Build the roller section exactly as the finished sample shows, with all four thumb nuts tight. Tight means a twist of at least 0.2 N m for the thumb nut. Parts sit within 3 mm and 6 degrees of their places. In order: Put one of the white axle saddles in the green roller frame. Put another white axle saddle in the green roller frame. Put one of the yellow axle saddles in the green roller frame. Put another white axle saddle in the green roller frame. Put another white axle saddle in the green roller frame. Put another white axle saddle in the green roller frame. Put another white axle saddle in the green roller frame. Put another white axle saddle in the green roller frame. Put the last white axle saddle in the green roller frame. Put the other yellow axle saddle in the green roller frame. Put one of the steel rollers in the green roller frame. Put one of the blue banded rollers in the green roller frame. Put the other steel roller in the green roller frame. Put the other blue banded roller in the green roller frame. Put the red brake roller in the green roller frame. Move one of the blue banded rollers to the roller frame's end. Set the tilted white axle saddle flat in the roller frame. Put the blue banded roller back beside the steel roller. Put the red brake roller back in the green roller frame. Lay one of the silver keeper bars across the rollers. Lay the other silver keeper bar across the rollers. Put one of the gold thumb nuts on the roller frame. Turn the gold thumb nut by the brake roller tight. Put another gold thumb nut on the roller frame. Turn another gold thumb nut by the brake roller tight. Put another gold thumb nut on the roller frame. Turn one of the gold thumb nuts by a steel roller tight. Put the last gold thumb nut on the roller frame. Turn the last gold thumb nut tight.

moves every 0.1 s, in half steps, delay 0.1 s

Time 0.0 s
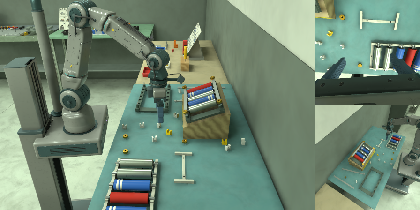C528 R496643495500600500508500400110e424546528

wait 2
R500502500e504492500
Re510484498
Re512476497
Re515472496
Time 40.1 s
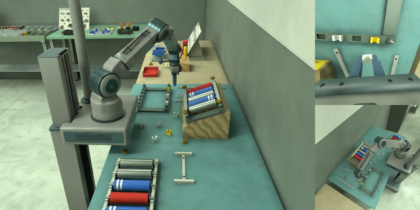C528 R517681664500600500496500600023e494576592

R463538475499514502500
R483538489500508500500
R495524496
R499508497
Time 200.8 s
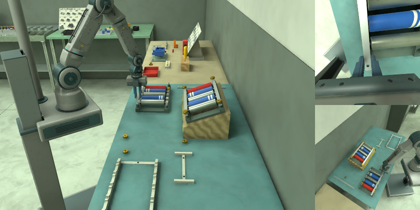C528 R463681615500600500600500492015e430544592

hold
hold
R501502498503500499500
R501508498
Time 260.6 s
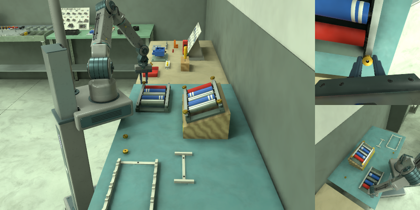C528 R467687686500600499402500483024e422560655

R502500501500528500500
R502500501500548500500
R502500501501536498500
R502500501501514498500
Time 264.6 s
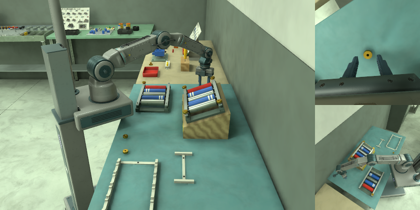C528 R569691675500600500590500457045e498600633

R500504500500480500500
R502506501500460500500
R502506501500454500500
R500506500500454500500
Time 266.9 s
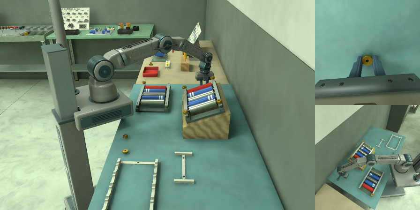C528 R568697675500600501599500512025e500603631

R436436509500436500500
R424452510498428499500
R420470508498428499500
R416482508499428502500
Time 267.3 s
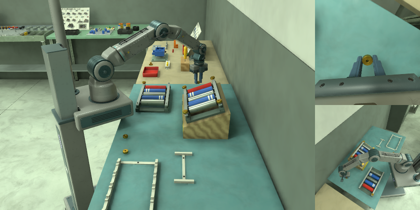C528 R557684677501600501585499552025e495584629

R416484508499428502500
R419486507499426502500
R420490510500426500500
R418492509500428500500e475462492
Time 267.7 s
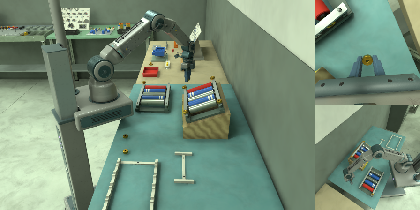C528 R539680679500600500546500589025e489572626

R413492509499428502500e472462493
R409494509499432502500
R411500510500438500500
R431506509500454500500
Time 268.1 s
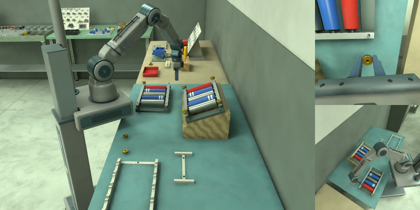C528 R521679681500600500495500600025e484564624

R456508508499472502500
R480506504501486503500
hold
hold
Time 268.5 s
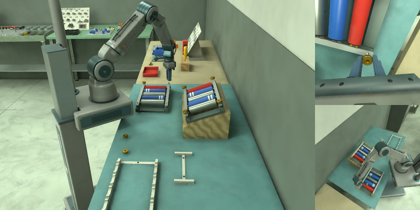C528 R510680683500600500470500595025e482562624

hold
R503510499
R503518499498502499500
R503520499
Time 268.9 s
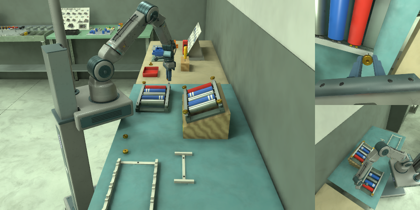C528 R510681682499600500470500595025e482562624

R500516500
R500514500
R500514500500508500500
R501510498500550500500
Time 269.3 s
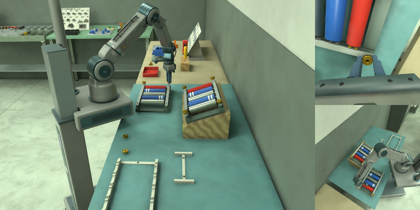C528 R510685682500600500471500596025e483564626

R501504498501594498500
R503504499500618500500
R503504499500622500500
R502504501500622500500
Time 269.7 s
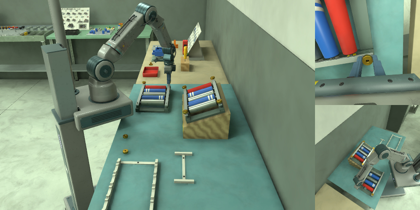C528 R510686682499600500527500596025e479563630

R502504501498622499500e459498538
R502504501498622499500
R502504501500624500500
R500504500500624500500
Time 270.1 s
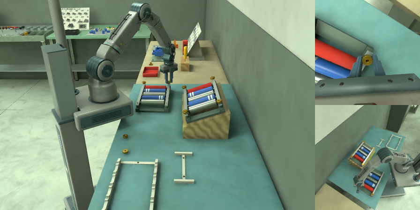C528 R510686682500600500592500539025e471562637

R500504500500622500500
R500504500500622500500
R503504499500622500500
R503504499500622500500e462512537
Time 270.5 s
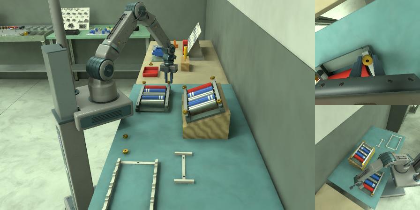C528 R510686682500600501588500452025e464563643

R503504499500624500500
R501504498500624500500
R501504498500622500500
R503504499500622500500
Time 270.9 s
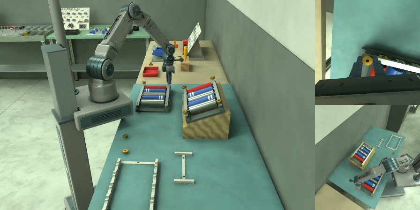C528 R510686682500600500517500401025e456565650

R503504499500624500500
R503504499500624500500
R503504499500622500500
R504504497500622500500e465530532
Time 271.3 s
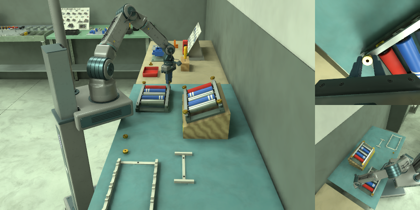C528 R510686682500600500433500425025e450569656

R504504497500622500500
R504504497498622499500
R504504497498616499500
R504504497498574499500
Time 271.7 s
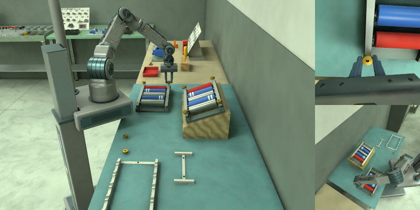C528 R510686682500600500400500505025e443574662

R504504497500528500500
hold
hold
R504504497498500499514
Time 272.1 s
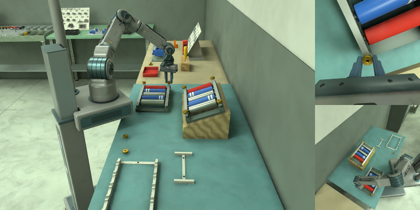C528 R510686682500600500407500537025e441576663

R504504497498500499511
R502502501500500500500
hold
R498500499500474500500
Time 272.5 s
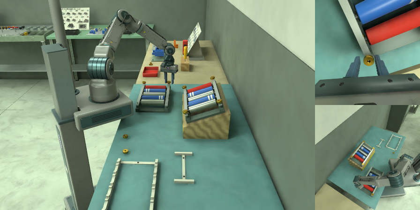C528 R511686682500600500407500537036e441577664

R498500499500426500500
R500500500500390500500e522478482
R500498500500380500500
R499500502500380500500
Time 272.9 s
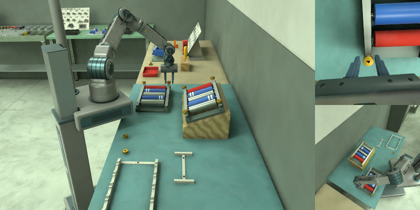C528 R510686682500600500400500491036e444574661

R502500501500378500500
R503500499500378500500
R501500498499380502500
R500500500499380502500e533484474
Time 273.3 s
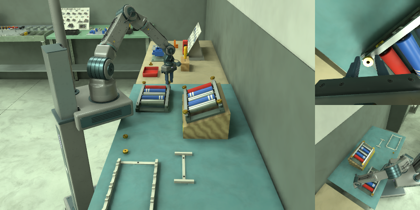C528 R510687682501600500445500416036e451569655

R500500500500380500500
R500498500500378500500
R499498497500378500500
R500500500500380500500
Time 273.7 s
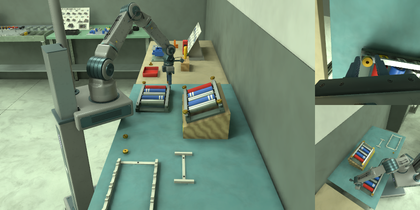C528 R510687682501600500531500405036e458565649

R500500500500380500500
R500500500499380502500e531494473
R500500500499380502500
R500500500500378500500
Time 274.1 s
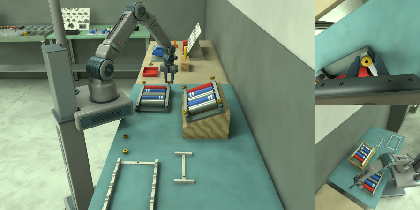C528 R511686682500600500594500465036e465563643

R500500500500378500500
R500500500500380500500
R500500500500380500500
R501500498500380500500
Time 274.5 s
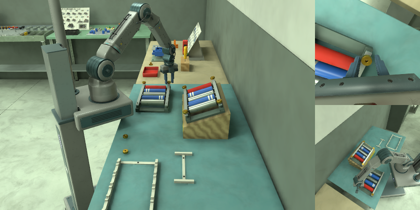C528 R511686682500600500586500552036e473563636

R499500497500380500500e532504471
R498500499500380500500
R497500501499380502500
R500500500499380502500
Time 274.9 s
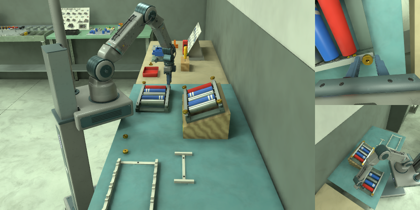C528 R510686682500600500513500599036e480564630

R501500498502378501500e530512470
R500498500502406501464
R498498499500454500500
R500500500
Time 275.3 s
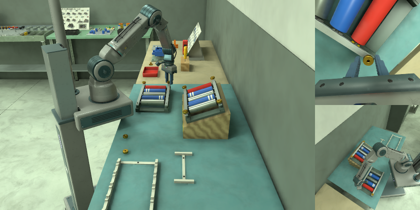C528 R510686682500600500436500577036e486566624

hold
R501500498500528500500
R501502498500574500500
R501502498500610500500
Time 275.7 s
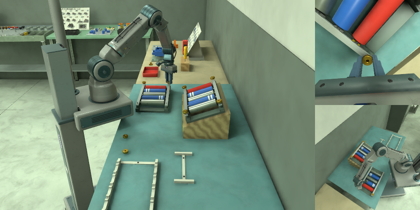C528 R510686682500600500437500578024e486566624

R501502498500622500500
R501502498500622500500
R501502498500622500500
R501502498500622500500
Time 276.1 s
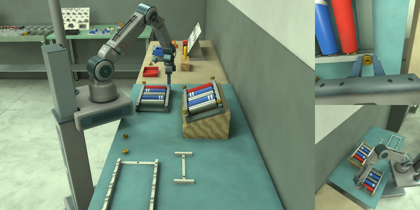C528 R510686682500600500517500599024e480564630

R501502498500622500500
R501502498500620500500
R502502501500620500500e462500537
R502502501500622500500
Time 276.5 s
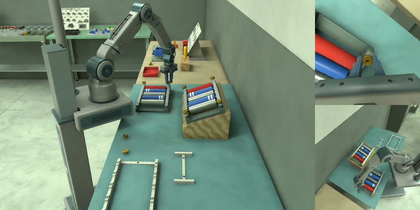C528 R510686682500600501588500548024e473562636

R502500501500622500500
R502500501500622500500
R502500501500620500500
R504500500500620500500
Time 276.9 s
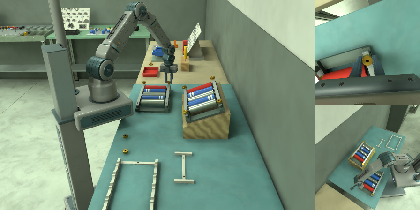C528 R510686682500600500592500461024e465563643

R504500500500622500500
R504502500500622500500
R504502500500622500500e463518535
R504502500500622500500
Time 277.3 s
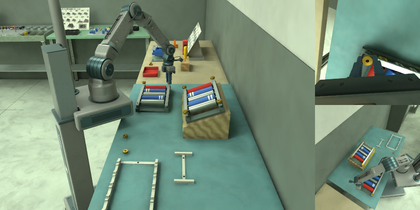C528 R510686682500600500527500404024e458565649

R505500498500620500500
R505500498500620500500
R505502498498622499500
R505502498498622499500
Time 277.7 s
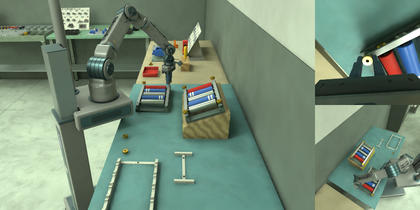C528 R510686682500600500442500418024e451569656

R504502497498622499500e463530531
R504502497498622499500
R504502497498620499500
R502502496498594499514
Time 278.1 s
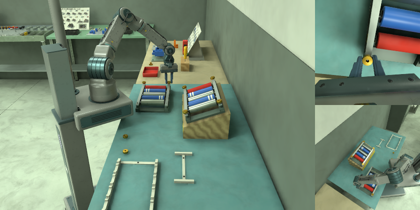C528 R510686682500600500400500495024e444574662

R502502496498546499512
R502502496498512499500
R500500500
R497500501
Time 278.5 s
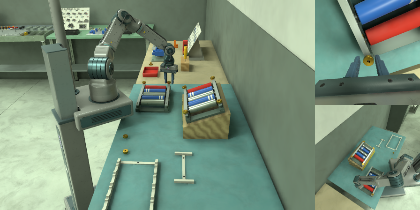C528 R510687682500600500407500537036e441577664

R497500501
hold
hold
R500500500500450500500
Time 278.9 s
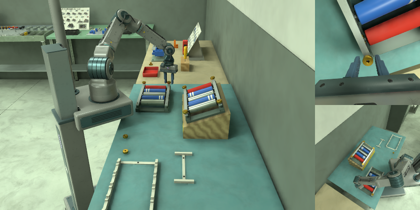C528 R510687682500600499407500537036e441577664

R502500501500400500500e522480482
R502500501502380501500
R503500499500380500500
R501498498500380500500
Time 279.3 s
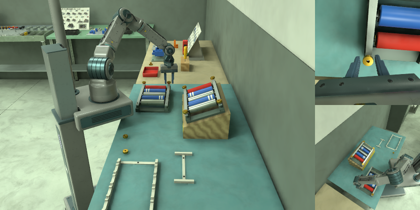C528 R510687682500600500402500480036e444574661

R500500500500380500500e529478476
R500500500500378500500
R500500500499378502500
R501498498499380502500
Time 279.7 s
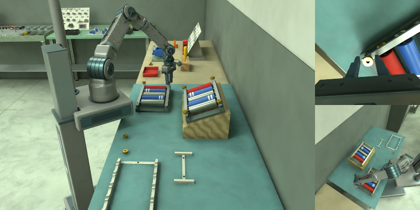C528 R510687682501600500455500411036e451568655

R501498498500380500500
R500498500500378500500
R498500499500378500500
R500500500500380500500e531490473
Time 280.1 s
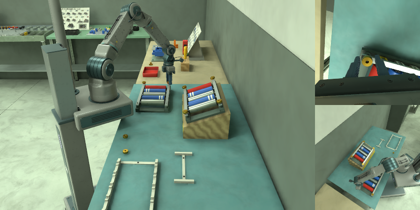C528 R510687682500600500542500409036e459565648

R498500499500380500500
R500498500500380500500
R500498500500380500500
R500500500500380500500
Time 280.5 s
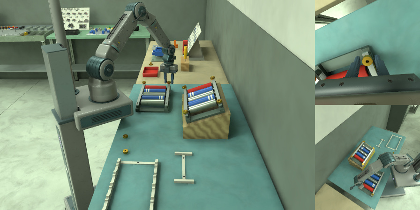C528 R510687682500600500597500476036e466563642

R500502500499380502500
R501502498499378502500e531504473
R503500499500378500500
R500500500500380500500
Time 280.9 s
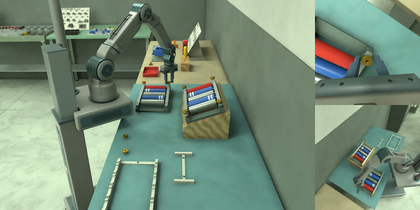C528 R511687682499600500579501561036e474563636

R500500500500380500500
R500500500502380501500
R500498500502388501464
R500500500500430500500
